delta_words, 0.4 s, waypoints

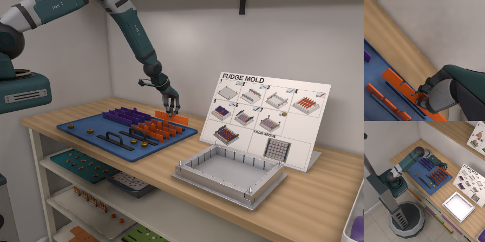R -46 388 1225, 4 99 -13, 66 8 75, 0, tips 15 40 124, 25 52 126, 6 54 125. Base. Camera 1309, 0 33 95, 100 0 0

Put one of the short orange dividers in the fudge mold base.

R right 45 up 59 near 108 tipaway 10 cw 25 tipleft 1t501513495i497493497m500495498 B500500500
